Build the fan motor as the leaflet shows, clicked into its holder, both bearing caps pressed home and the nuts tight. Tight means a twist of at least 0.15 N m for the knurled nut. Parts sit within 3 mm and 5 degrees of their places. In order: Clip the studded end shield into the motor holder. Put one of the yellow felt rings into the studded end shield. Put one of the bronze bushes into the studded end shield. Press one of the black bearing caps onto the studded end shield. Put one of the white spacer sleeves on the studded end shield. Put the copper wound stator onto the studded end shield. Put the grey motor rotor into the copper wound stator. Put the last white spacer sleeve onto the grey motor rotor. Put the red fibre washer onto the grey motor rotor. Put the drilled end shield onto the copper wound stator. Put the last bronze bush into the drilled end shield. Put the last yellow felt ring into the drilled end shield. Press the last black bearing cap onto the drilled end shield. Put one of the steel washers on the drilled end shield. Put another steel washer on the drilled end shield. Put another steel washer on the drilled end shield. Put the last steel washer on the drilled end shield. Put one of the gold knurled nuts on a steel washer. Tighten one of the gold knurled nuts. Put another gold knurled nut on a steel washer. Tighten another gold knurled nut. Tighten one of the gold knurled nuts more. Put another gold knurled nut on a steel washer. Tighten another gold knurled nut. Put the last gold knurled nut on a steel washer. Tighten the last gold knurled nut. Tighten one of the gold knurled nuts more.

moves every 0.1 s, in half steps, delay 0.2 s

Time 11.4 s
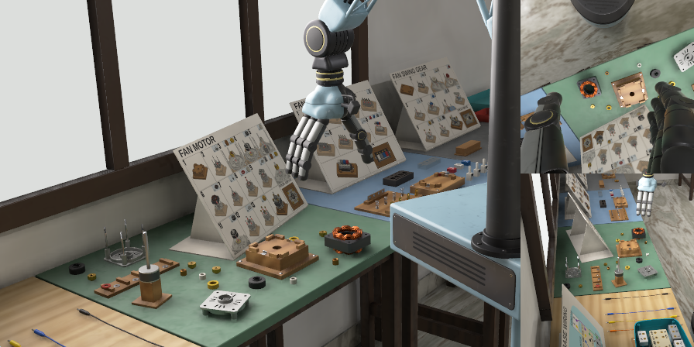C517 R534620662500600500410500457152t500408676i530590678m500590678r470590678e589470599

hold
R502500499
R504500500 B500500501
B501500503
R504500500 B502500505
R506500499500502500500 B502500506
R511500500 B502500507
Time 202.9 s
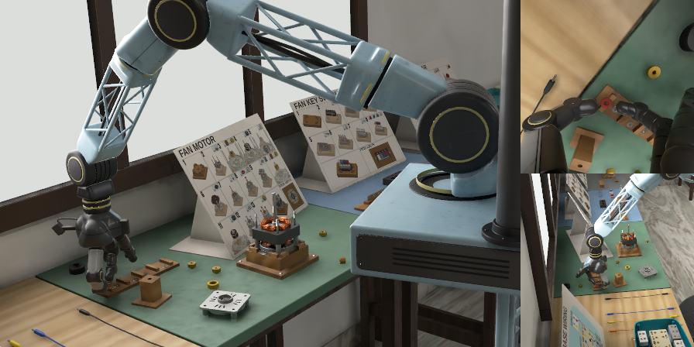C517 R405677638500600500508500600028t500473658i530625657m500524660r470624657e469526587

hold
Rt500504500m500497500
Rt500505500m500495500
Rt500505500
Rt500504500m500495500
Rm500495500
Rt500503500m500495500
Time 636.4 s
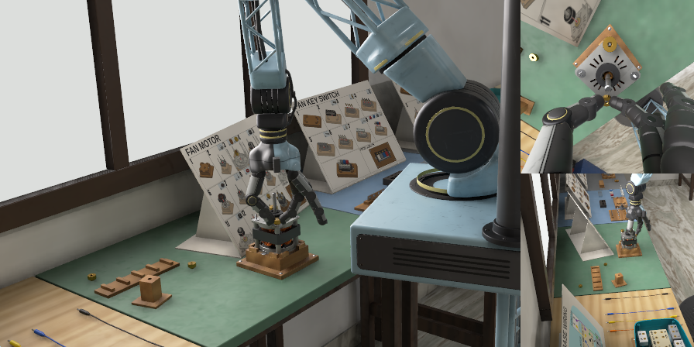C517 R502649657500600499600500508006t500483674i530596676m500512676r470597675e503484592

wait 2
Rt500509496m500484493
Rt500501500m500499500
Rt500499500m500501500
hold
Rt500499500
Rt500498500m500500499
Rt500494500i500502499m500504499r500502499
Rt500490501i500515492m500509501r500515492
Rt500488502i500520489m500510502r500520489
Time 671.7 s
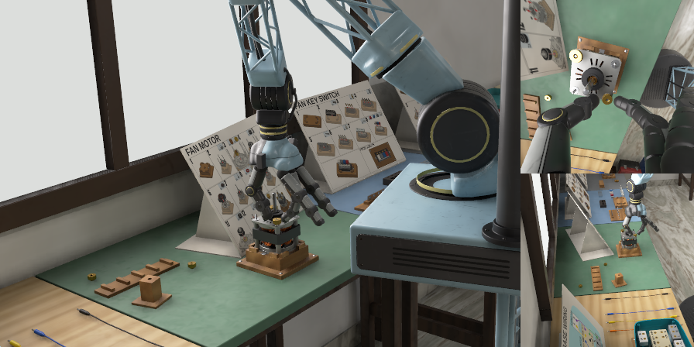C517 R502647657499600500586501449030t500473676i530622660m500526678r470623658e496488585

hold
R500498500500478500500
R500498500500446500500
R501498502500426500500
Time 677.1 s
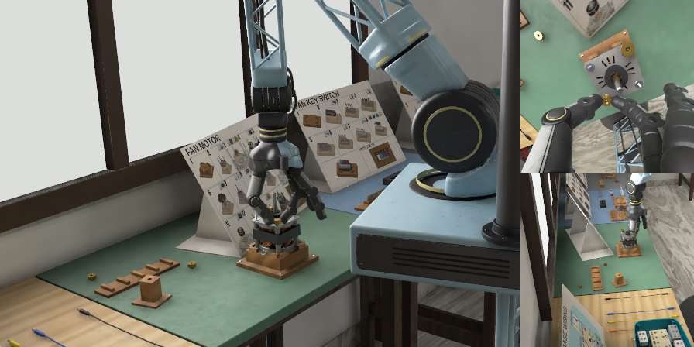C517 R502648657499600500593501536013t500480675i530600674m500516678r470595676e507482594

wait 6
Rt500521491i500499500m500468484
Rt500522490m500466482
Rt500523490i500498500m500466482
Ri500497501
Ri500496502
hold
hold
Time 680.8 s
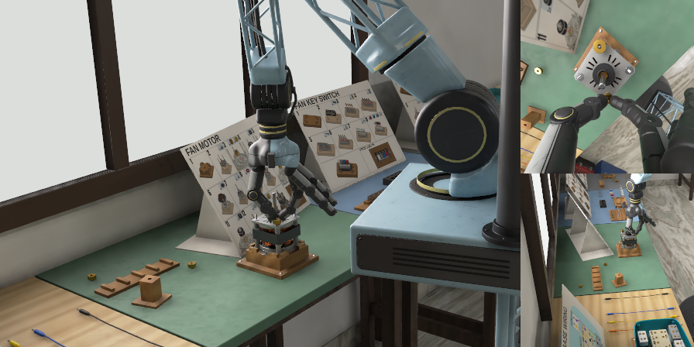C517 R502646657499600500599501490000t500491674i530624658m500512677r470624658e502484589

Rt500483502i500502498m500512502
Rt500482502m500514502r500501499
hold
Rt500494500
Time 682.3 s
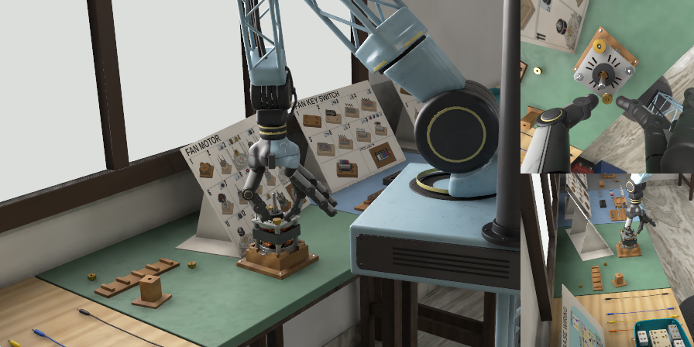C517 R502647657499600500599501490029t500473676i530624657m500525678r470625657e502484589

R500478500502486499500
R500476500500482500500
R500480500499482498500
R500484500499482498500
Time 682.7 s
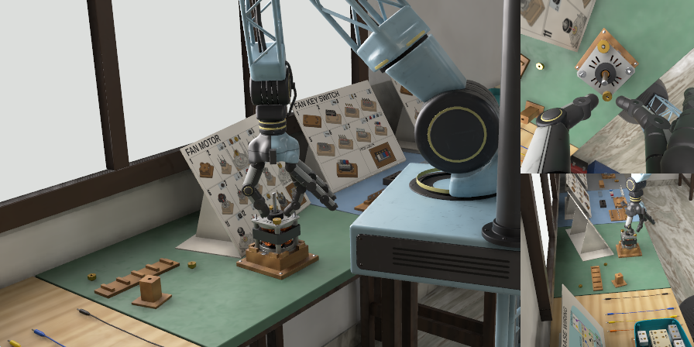C517 R502643657499600500600501500029t500473676i530624657m500525678r470625657e505481587

R498490501
hold
hold
hold
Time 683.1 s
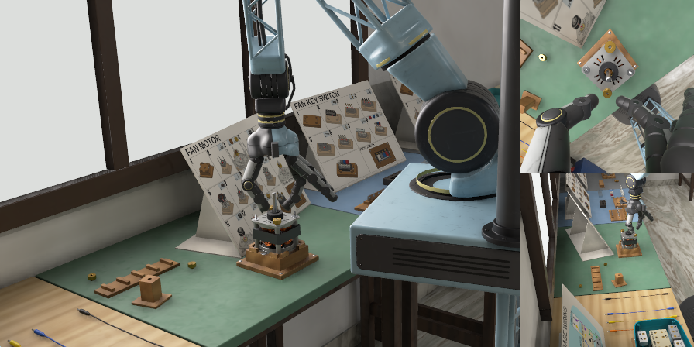C517 R502640658500600500600500508029t500473676i530624657m500525678r470625657e506480586

hold
Rt500491504m500509503
Rt500469507m500530506
Rt500449504m500548504
Rt500445497m500548498
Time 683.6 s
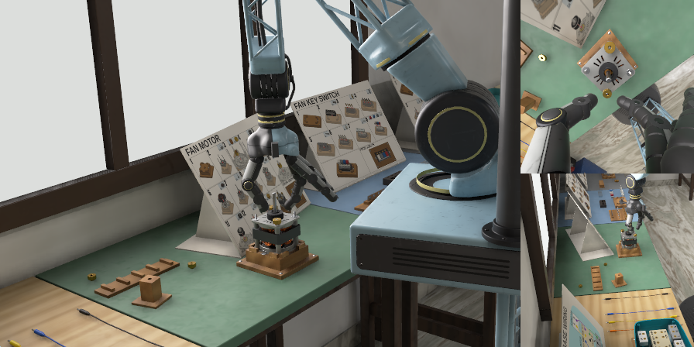C517 R502640658500600500600500508051t500463680i530624657m500537682r470625657e506480586

Rt500463494m500536494
Rt500479494
Rt500490496
Rt500495498
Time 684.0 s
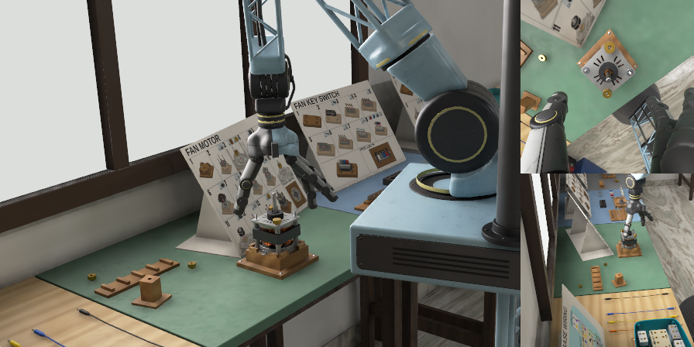C517 R502640658500600500600500508152t500411678i530624657m500588679r470625657e506480586

Rt500501499m500499500
Rt500506500m500495500
Rt500509499m500492499
Rt500509499m500491499
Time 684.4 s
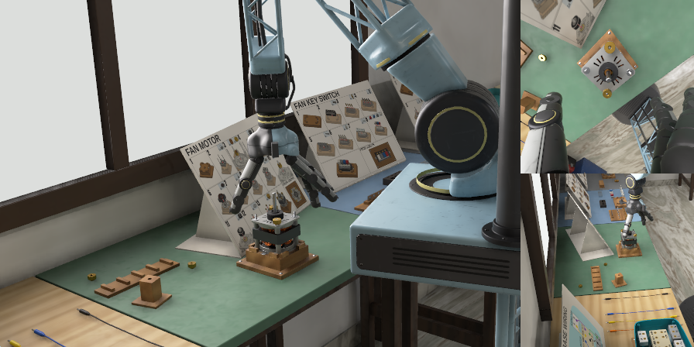C517 R502640658500600500600500508152t500410677i530624657m500587679r470625657e506480586

Rt500509499m500491499
Rt500509500m500491500
Rt500507500m500490500
Rt500506499m500489500
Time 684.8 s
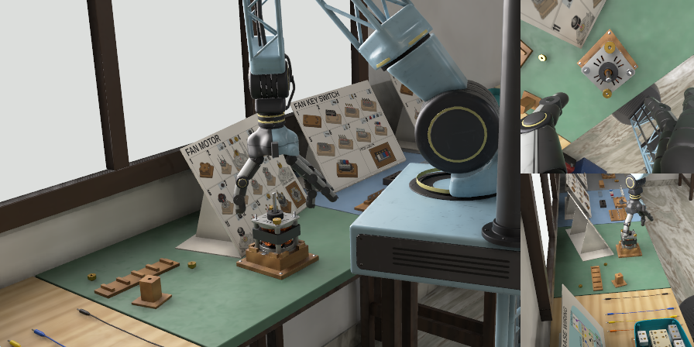C517 R502640658500600500600500508130t500422676i530624657m500575678r470625657e506480586

Rt500506499m500489500
Rt500507499m500489500
Rt500508500m500489500
Rt500508500m500489500
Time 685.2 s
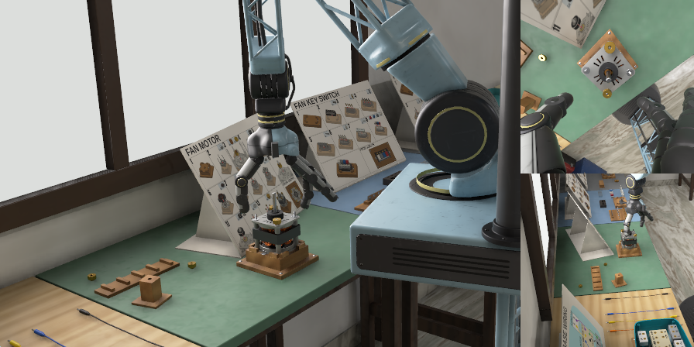C517 R502640658500600500600500508109t500430676i530624657m500561678r470625657e506480586

Rt500509500m500489500
Rt500509500m500489495
Rt500509500m500489490
Rt500509500m500489486
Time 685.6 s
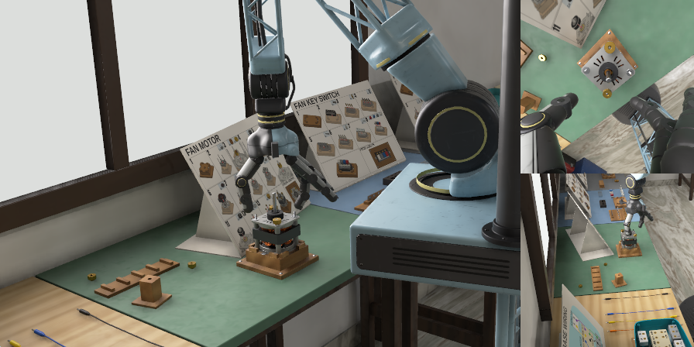C517 R502640658500600500600500508085t500439676i530624657m500547677r470625657e506480586

Rt500509500m500490487
Rt500509497m500491492
Rt500510492m500491497
Rt500511487m500494499
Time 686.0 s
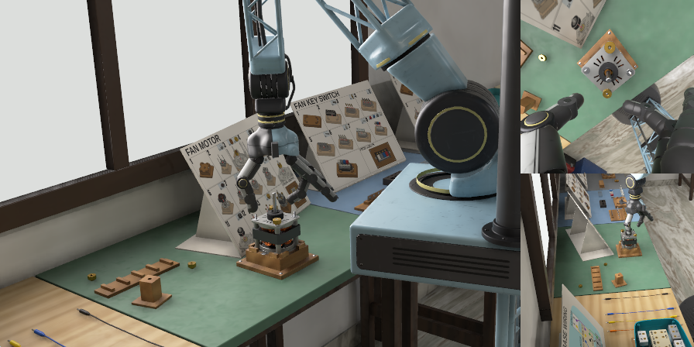C517 R502640658500600500600500508060t500449675i530624657m500533661r470625657e506480586

Rt500511485m500495500
Rt500510489m500496500
Rt500509494
Rt500507499
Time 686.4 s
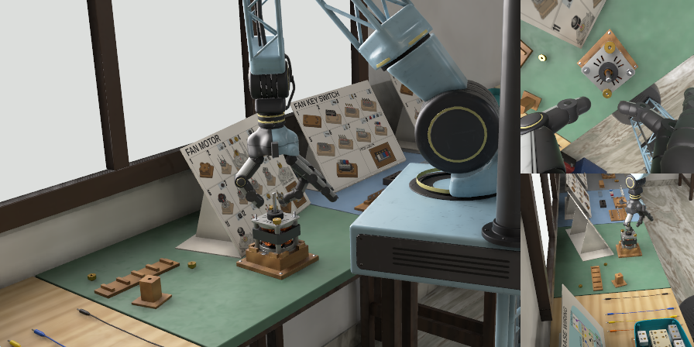C517 R502640658500600500600500508038t500464659i530624657m500526660r470625657e506480586

Rt500506501
Rt500504501
Rt500503500
Rt500502500
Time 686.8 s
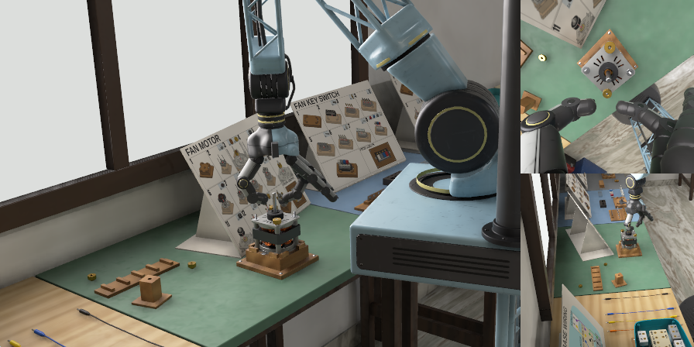C517 R502640658500600500600500508029t500472658i530624657m500524660r470625657e506480586

hold
R499502498
hold
R502504499
hold
R500502500
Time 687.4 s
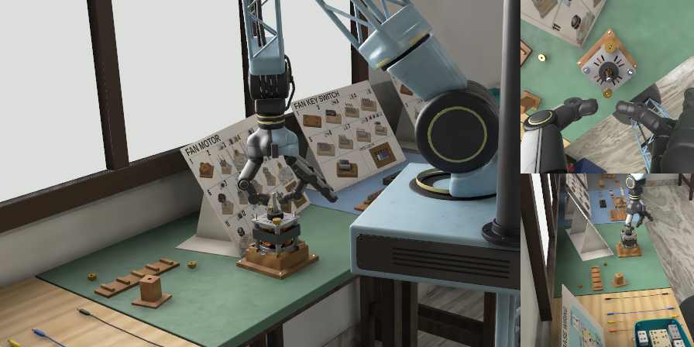C517 R502641657500600500600500508027t500473658i530624657m500524660r470625657e506480587

hold
R500502500
hold
R500502500
R500502500
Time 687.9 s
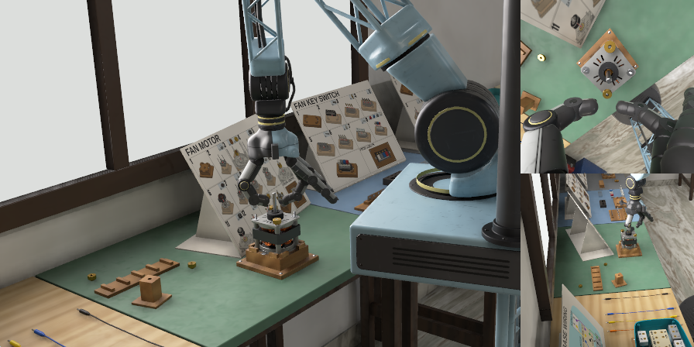C517 R502641657500600500600500507027t500473658i530624657m500524660r470625657e505480587

R500502500
R500502500
R500502500
R500504500500498500500
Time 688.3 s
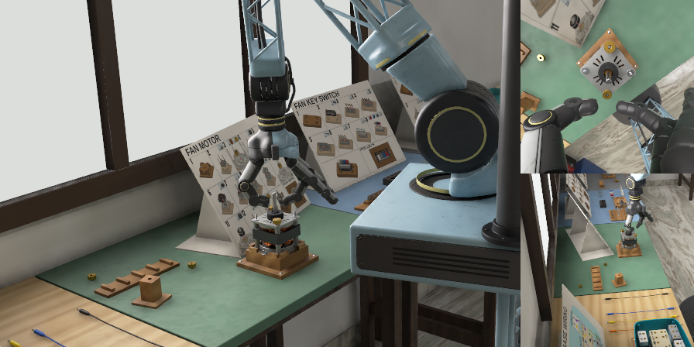C517 R502642657500600500600500508027t500473658i530624657m500524660r470625657e505481587

R500504500500496500500
R500504500500492500500
R500504500501490502500
R500506500501490502500
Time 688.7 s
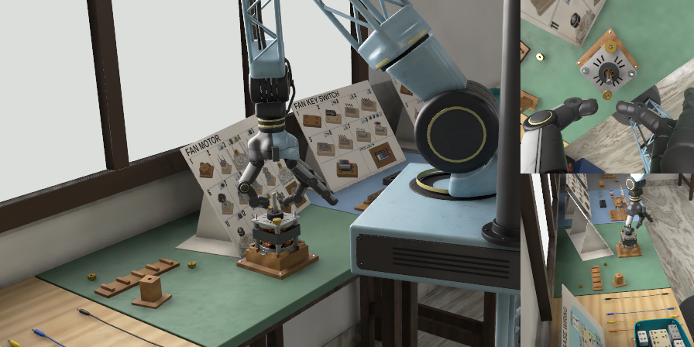C517 R502643657500600500599500511027t500473658i530624657m500524660r470625657e505481588

R502508499500492500500
R500508500500492500500
R500510500500490500500
R500510500500490500500
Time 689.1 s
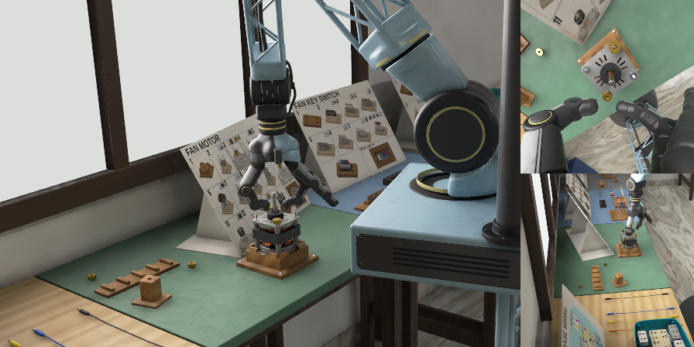C517 R502644657500600500598500518027t500473658i530624657m500524660r470625657e506481590

R500512500500492500500
R500512500500492500500
R500514500500490500500
R500514500500490500500
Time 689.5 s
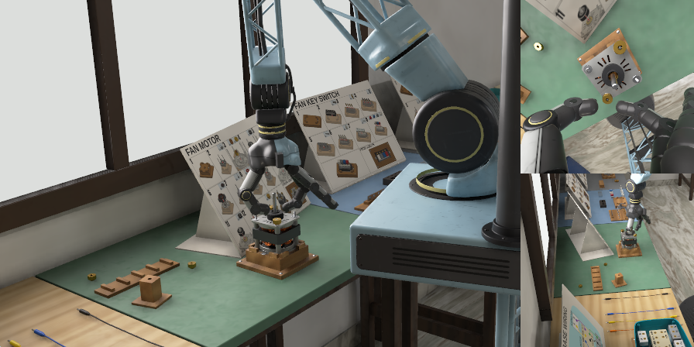C517 R502647657500600500597500524027t500473658i530624657m500524660r470625657e506482592

R500514500500492500500
R500512500500492500500
R500512500500490500500
R500510500500490500500
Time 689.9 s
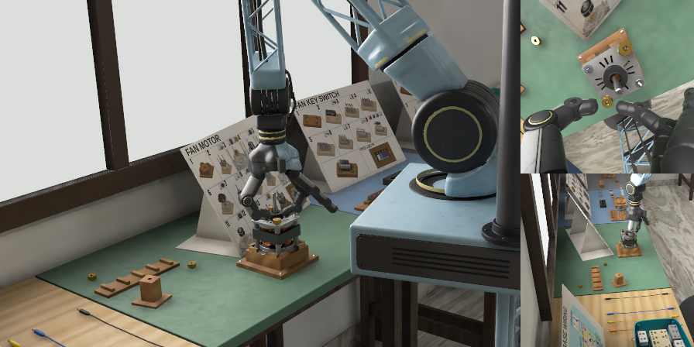C517 R502650657500600500595500531027t500473658i530624657m500524660r470625657e505483595

R500506500500492500500
R500504500500492500500
hold
hold
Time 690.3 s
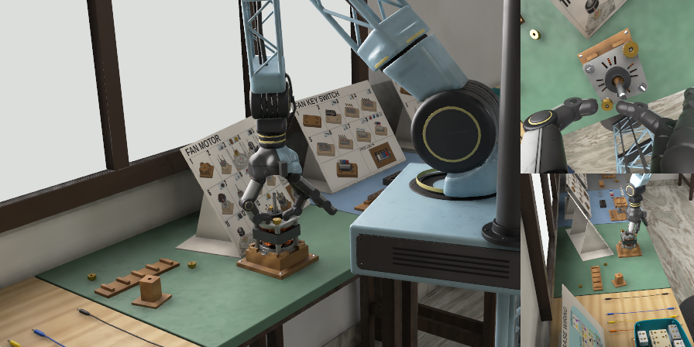C517 R502652657500600500593500538027t500473658i530624657m500524660r470625657e505484597

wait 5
R502502499
R504504500
R503504501
R500504500
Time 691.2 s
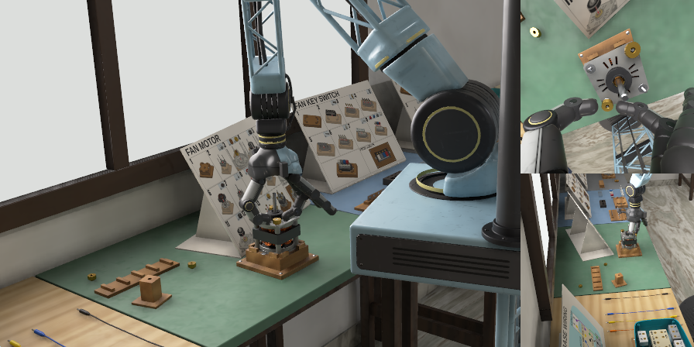C517 R502652657500600500592500538027t500473658i530624657m500524660r470625657e505484597

R500504500
hold
hold
R500500500
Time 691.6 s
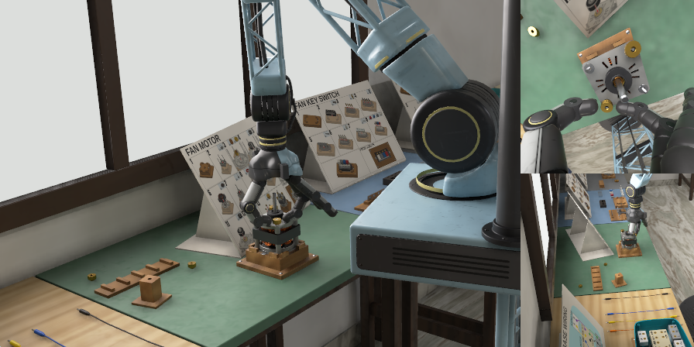C517 R502653657500600500592500538027t500473658i530624657m500524660r470625657e505485598

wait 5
Rt500503500m500497500
Rt500504500m500495500
Rt500504500m500495500
Rt500504500m500495500
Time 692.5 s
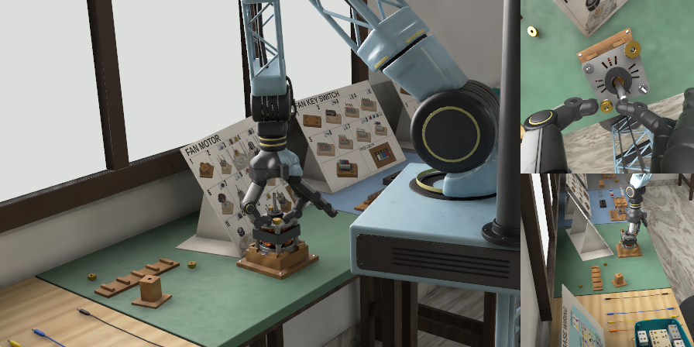C517 R502653657500600500592500538023t500475658i530624657m500522660r470625657e505485598

Rm500495500
Rt500504500m500495500
Rm500499500
Rt500505500m500501500
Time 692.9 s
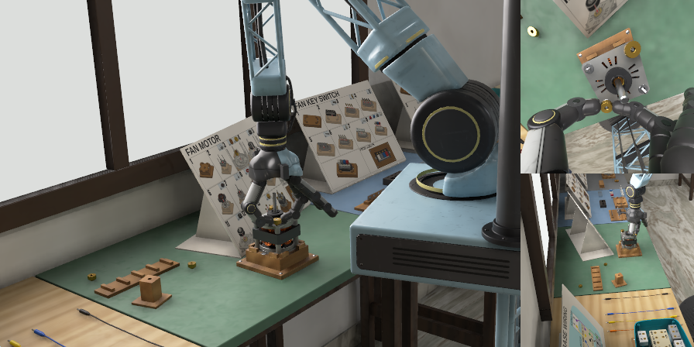C517 R502653657500600500592500538014t500479659i530624657m500516660r470625657e505484598

R502502499t500505499
R502504499t500505499
R502502499500518500500t500505496i500497502m500489495r500497502
R502502499500548500500t500511493i500493506m500480489r500494505
R502502499500570500500t500516489i500492506m500474483r500493506
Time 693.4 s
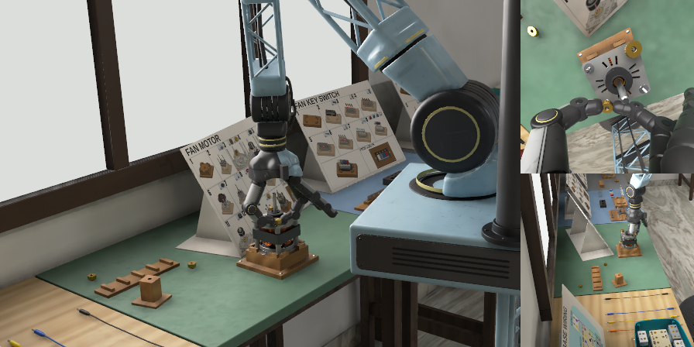C517 R502653657500600500594500533011t500482658i530623658m500517660r470624658e504485597

R500502500500578500500t500515491i500492506m500477485r500492506
R500502500500562500500i500492506m500478487r500492506
R501504502500530500500i500492505r500492506
Rt500513494i500492505r500492505
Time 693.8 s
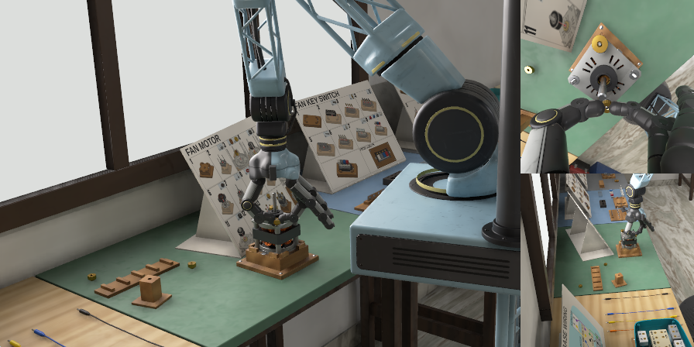C517 R502653657500600500599500483006t500484655i530614665m500513657r470614665e499488592

R503508501500500500500t500512495i500492505m500479489r500492505
R500510500t500510496i500494504m500482492r500493504
R500510500t500509496i500494503m500485493r500494503
Rt500508497i500498501m500487495r500497501
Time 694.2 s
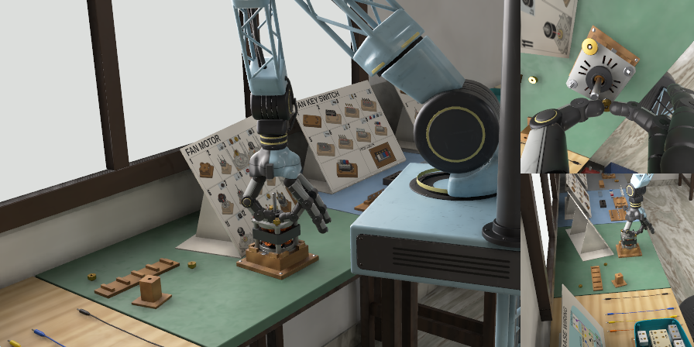C517 R502652657499600500598501480007t500483656i530604671m500513657r470605671e499487592

Rt500507497i500501499m500488495r500501499
Ri500504498r500504498
Rt500506498i500504498m500489496r500504498
Rt500504499i500505498m500493498r500504498
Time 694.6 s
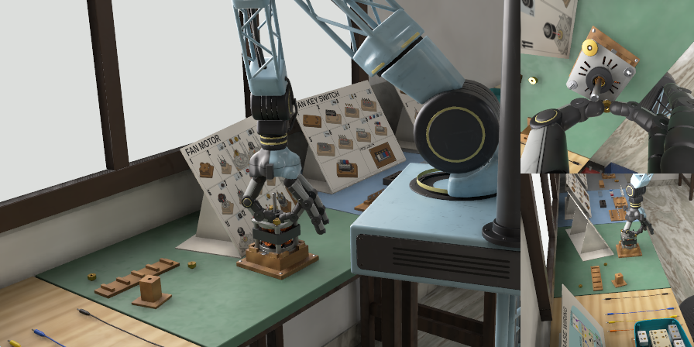C517 R502653658499600500598501480007t500484656i530603672m500513658r470604672e499488592

Rt500502500i500505497m500496499r500505497
Rt500501501i500505497m500497500r500506496
Rt500499501i500507495m500499500r500507495
R500502500t500495502i500511492m500505501r500511492
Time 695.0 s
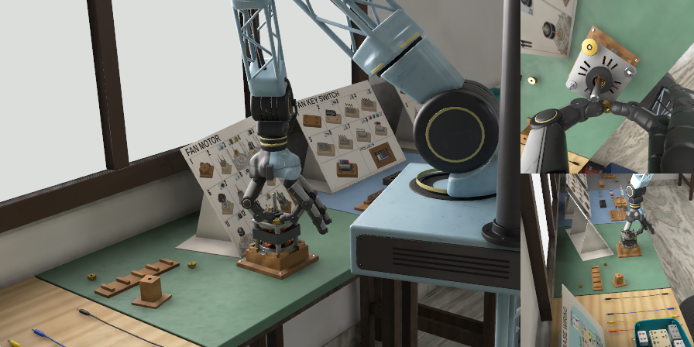C517 R502653657499600500598501480009t500483656i530609668m500515659r470609669e499488593

R500500500t500492501i500512490m500508501r500512491
Ri500510492m500508501r500510493
hold
R500498500500494500500m500502500r500502498
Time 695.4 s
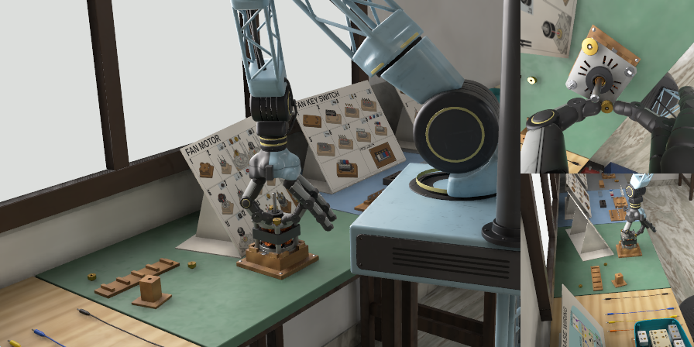C517 R502653657500600500598500480022t500476658i530622659m500522660r470623659e499488593

R500498500500466500500
R500500500500438500500r500502498
R500500500500424500500
R500500500500426500500r500504496
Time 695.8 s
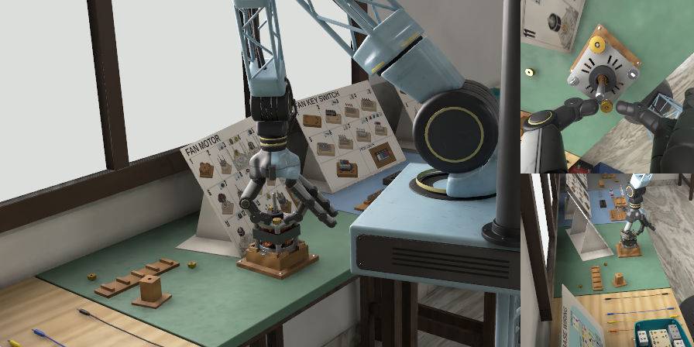C517 R502653657500600500600500504026t500474658i530625657m500524660r470622659e501486595

R499500498500454500500
hold
hold
hold
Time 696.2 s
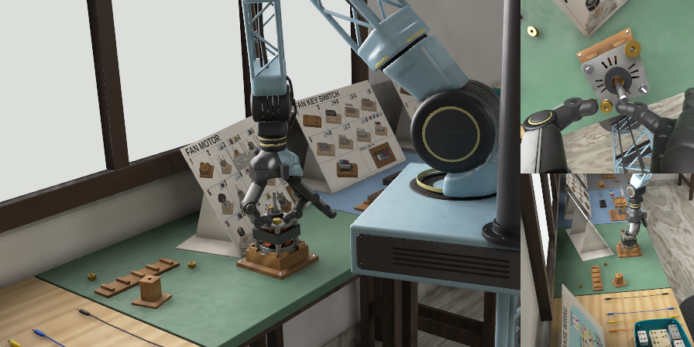C517 R502653657500600500592500539026t500474658i530625657m500524660r470622659e505484598

hold
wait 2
Rt500504500m500496500r500503497
Rt500505500m500495500
Rm500495500
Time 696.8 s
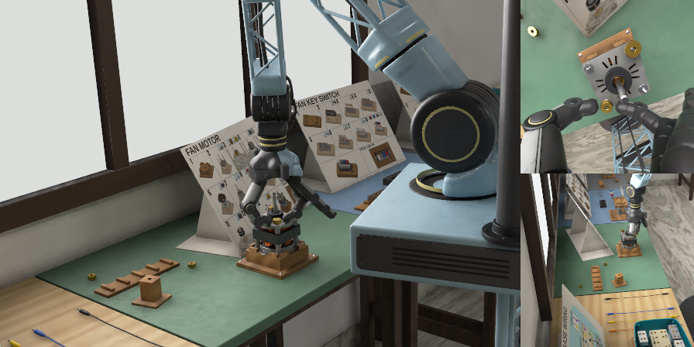C517 R502653657500600500592500538025t500475658i530625657m500523660r470622659e505484598

R500502500t500504500m500495500r500503497
Rm500495500
Rt500503500m500495500
Rt500504500m500495500
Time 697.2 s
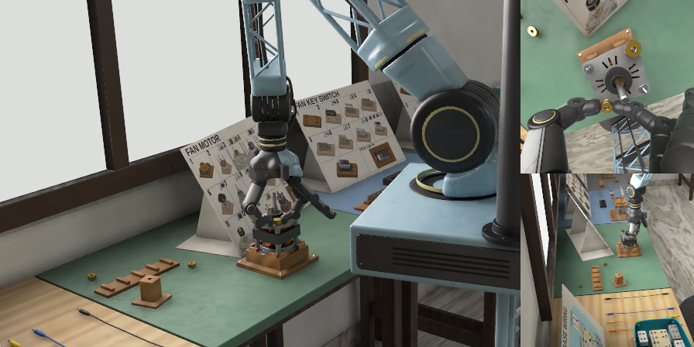C517 R502653657500600500592500538014t500479658i530625657m500517660r470621660e505484598

Rt500504500m500494500
Rt500505499m500499499
Rt500503498i500499501m500493496
Rt500509494i500494505m500483490r500501499
R503508501t500514491i500493506m500475484r500497503
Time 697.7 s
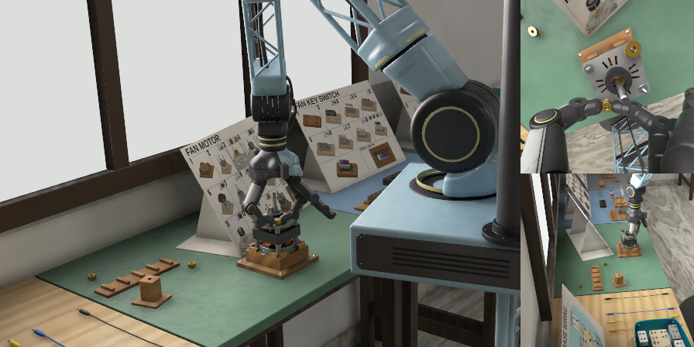C517 R502653657500600500592500538011t500482658i530625657m500515661r470621661e505484598

R502510499500520500500t500516491i500492506m500474483r500493505
R500508500500558500500t500514493i500492506m500476485r500493506
R500508500500584500500i500492506r500492506
R500510500500592500500i500492505m500475485r500492505e453530469
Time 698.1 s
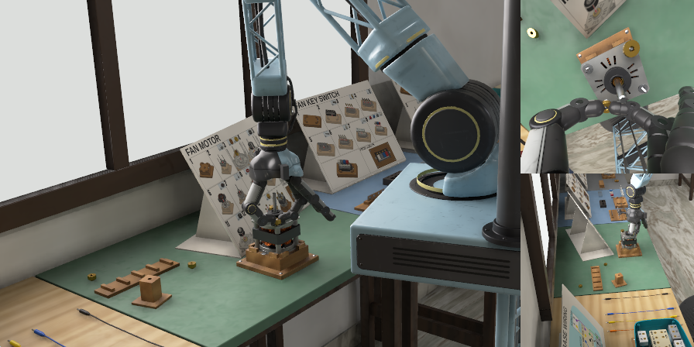C517 R502653657500600500596500528006t500483654i530617663m500513658r470615665e503485597

R503510501499574498500i500492505
R501510502499538498500i500492505
Ri500492505r500494503
Ri500492504r500493504
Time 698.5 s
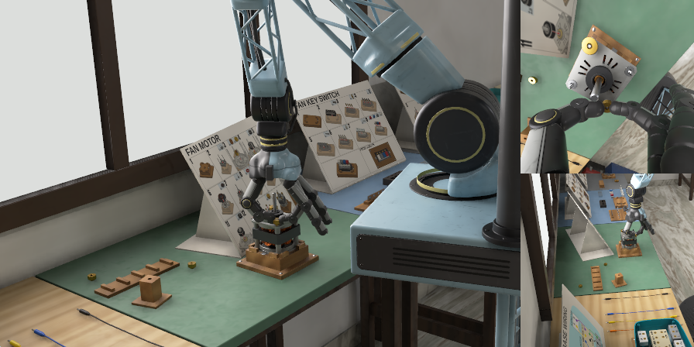C517 R502653657500600500596500472006t500484654i530607670m500513658r470606671e497489591

Ri500493504r500493503
Ri500494503r500495502
Rr500496501
Rr500497501
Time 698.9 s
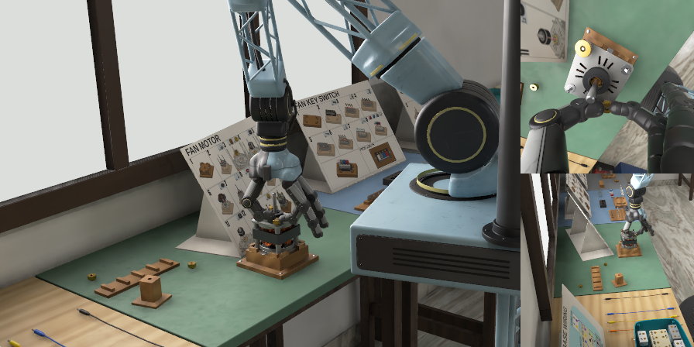C517 R502653657500600500596500471006t500484654i530598675m500513658r470598675e497489591

hold
hold
Rt500513495
Rt500510496m500480489
